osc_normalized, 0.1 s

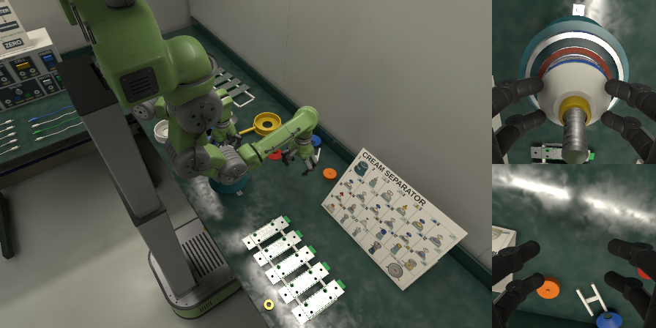R 457 -216 945, 0 0 -100, -26 96 0, 64, tips 19 -40 141, 18 40 141, -18 39 141, -18 -40 141. L 253 1 969, 0 0 -100, 100 5 0, 56, tips 18 36 137, 18 -36 136, -18 -36 136, -18 36 137. Base. Camera -136 -773 1919, 34 54 -77, 83 -55 -2

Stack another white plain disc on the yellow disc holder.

[0.000, 0.000, 0.000, 0.000, 0.000, 0.000, -0.01, 0.000, 0.000, 0.000, 0.000, 0.000, 0.000, 0.000, 0.000, 0.000, 0.000, 0.000, 0.000, 0.000, 0.000, 0.000, 0.000, 0.000, 0.000, 0.36, 0.000, 0.017, 0.008, 0.000, -0.025, 0.009, 0.000, -0.022, 0.006, 0.000, 0.025, 0.009, 0.000, 0.000, 0.000]
